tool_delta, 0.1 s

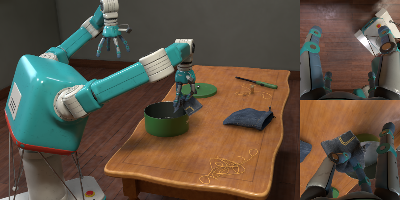R 115 611 1551, 0 100 1, -82 0 58, 0, tips 0 -6 123, 80 0 120, 0 7 123, -80 0 120. L -193 474 1831, 0 100 0, 42 0 -91, 126, tips 0 73 123, 73 0 123, 0 -73 123, -73 0 123. Camera 776, -2 37 93, 100 5 0

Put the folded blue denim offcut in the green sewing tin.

R488544501500500500500t500528477i504500497m500464466r496500497 L500500500
